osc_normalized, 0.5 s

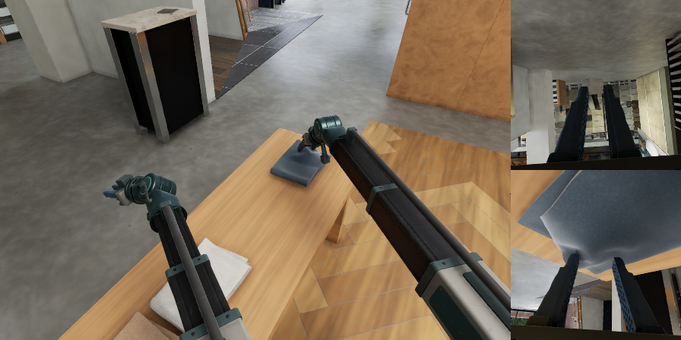R 961 -180 503, 64 -4 -76, 6 100 1, 42. L 801 470 580, 63 64 -44, -71 70 0, 18. Camera 98 204 1158, 76 -16 -63, -23 -97 -2

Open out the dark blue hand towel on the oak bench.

[0.175, 0.092, 0.026, -0.001, -0.060, -0.588, -0.55, 0.000, 0.000, 0.000, 0.000, 0.000, 0.000, 0.55]
